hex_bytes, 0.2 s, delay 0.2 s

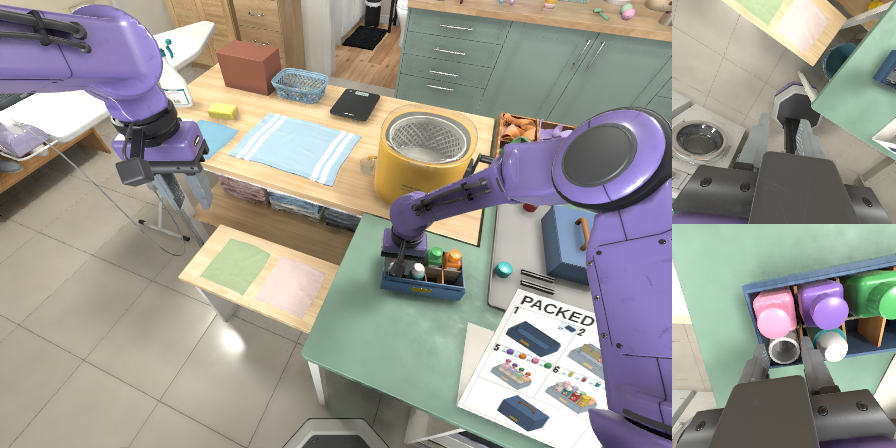R 152 665 384, 0 100 0, 99 0 -16, 41. L -226 349 324, 1 100 0, 100 -1 0, 35. Base. Head 0 52. Camera 739, 0 79 62, 100 0 0

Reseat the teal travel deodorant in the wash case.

80580C748800800800906800800800800800800A15800800800800800
